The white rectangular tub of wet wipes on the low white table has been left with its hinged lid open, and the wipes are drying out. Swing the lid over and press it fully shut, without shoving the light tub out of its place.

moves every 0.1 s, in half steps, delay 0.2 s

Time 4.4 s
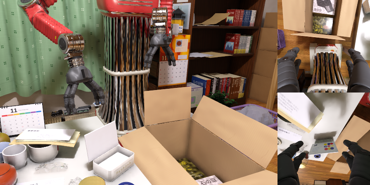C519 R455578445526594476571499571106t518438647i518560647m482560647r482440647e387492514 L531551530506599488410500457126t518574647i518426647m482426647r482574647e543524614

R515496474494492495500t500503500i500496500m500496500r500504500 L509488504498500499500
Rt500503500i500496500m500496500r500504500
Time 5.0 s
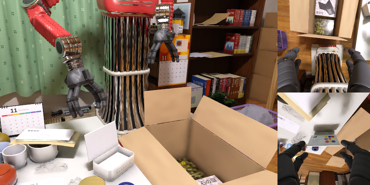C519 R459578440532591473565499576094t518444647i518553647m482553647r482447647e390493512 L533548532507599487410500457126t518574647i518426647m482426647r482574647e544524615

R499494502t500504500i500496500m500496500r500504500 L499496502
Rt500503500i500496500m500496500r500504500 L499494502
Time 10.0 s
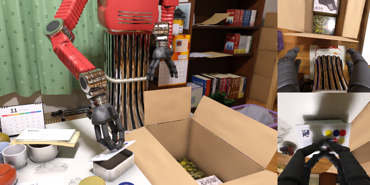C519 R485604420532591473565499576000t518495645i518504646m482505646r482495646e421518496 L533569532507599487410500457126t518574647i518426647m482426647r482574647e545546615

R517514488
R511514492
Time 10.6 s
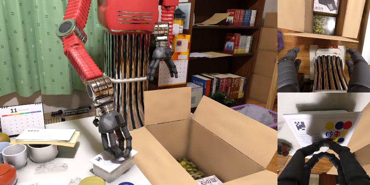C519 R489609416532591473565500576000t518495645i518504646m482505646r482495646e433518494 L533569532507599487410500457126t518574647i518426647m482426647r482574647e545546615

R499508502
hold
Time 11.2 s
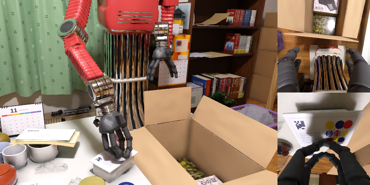C519 R489608416531591473565500576000t518495646i518504646m482505646r482495646e432518494 L533569532506599487410500457126t518574647i518426647m482426647r482574647e545546615

R477412520t500435501i500568501m500564501r500436501
R463412529t500451497i500562497m500561497r500439497
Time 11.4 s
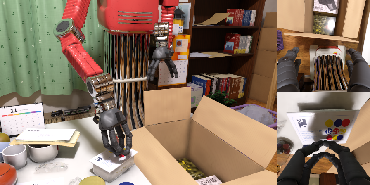C519 R489602417532591473565500576017t518479651i518512650m482513650r482487650e425517494 L533569532506599487410500457126t518574647i518426647m482426647r482574647e545546615

R454414538t500473493m500534493r500466493
R447424543
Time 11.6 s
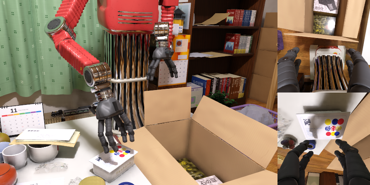C519 R486595419532591472565500576096t518441652i518553653m482552653r482448653e420516494 L533569532506599487410500457126t518574647i518426647m482426647r482574647e545546615

R443432543t500494498
R450452538i500501499
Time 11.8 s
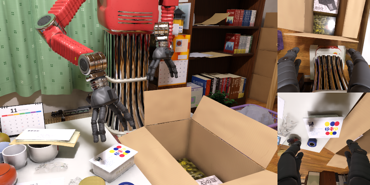C519 R481587423531591472565501576126t518428648i518572648m482571648r482429648e410514495 L533569532506599487410500457126t518574647i518426647m482426647r482574647e545546615

R463466529t500500499
R480482517t500502501
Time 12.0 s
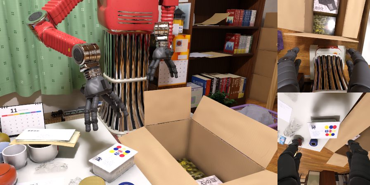C519 R475580427531591472565500576126t518425646i518574647m482573647r482427647e400510497 L533569532506599487410500457126t518574647i518426647m482426647r482574647e545546615

R492492507t500501501
Rt500501500
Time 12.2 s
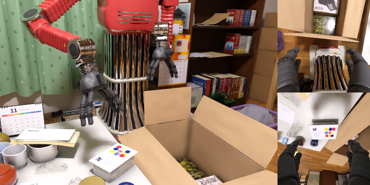C519 R472578430532591472565500576126t518425646i518574647m482574647r482426647e394508499 L533569532506599487410500457126t518574647i518426647m482426647r482574647e545546615

hold
hold
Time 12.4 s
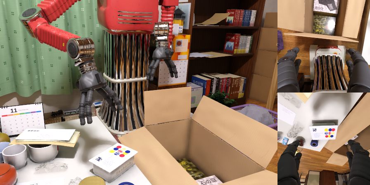C519 R472578430532591473565500576126t518426647i518574647m482574647r482426647e393507499 L533569532506599487410500457126t518574647i518426647m482426647r482574647e545546615

hold
hold
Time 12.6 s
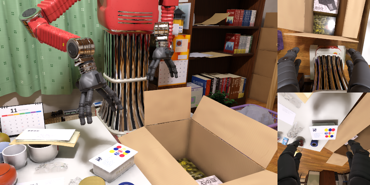C519 R472578430532591473565500576126t518426646i518574647m482574647r482426647e393507499 L533569532506599487410500457126t518574647i518426647m482426647r482574647e545546615

hold
hold
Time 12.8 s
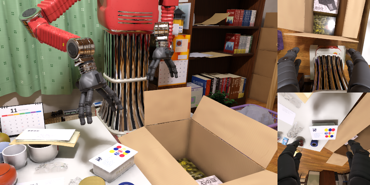C519 R472578430532591473565500576126t518426646i518574647m482574647r482426647e393507499 L533569532506599487410500457126t518574647i518426647m482426647r482574647e545546615

hold
hold
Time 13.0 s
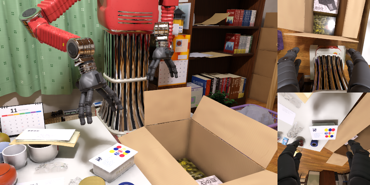C519 R472578430532591473565500576126t518426646i518574647m482574647r482426647e393507499 L533569532506599487410500457126t518574647i518426647m482426647r482574647e545546615

hold
hold
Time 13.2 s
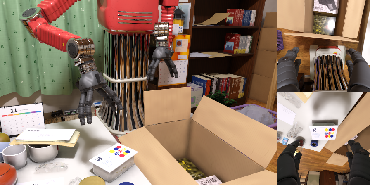C519 R472578430532591473565500576126t518426646i518574647m482574647r482426647e393507499 L533569532506599487410500457126t518574647i518426647m482426647r482574647e545546615

hold
hold
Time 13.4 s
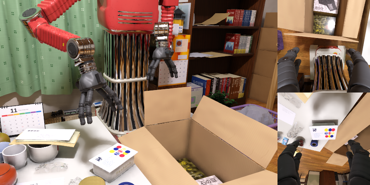C519 R472578430532591473565500576126t518426646i518574647m482574647r482426647e393507499 L533569532506599487410500457126t518574647i518426647m482426647r482574647e545546615

done
